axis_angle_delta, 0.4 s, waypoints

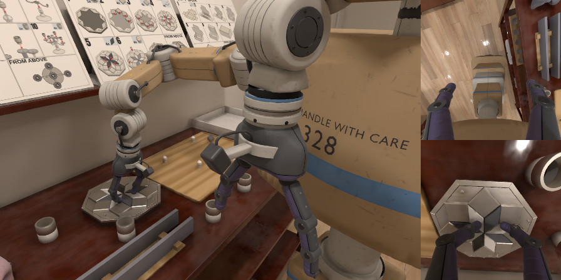R 263 -526 809, 5 -19 -98, 97 26 0, 34, tips 0 -25 146, 0 25 147. L 284 -32 1032, 0 0 -100, 0 -100 0, 126, tips 0 75 146, 0 -74 147. Base. Camera 513 140 1276, -59 -70 -40, -77 64 1

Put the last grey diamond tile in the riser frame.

right position: -0.7 -0.3 1.6; rotation: -0.69 0.09 -0.72 0.6; gripper: 3.4; thumb: 0.0 0.0 0.0; index: 0.0 0.0 0.0
left position: 0.0 0.0 0.0; rotation: 0.94 0.34 0.05 0.1
base: 0.0 0.0 0.0
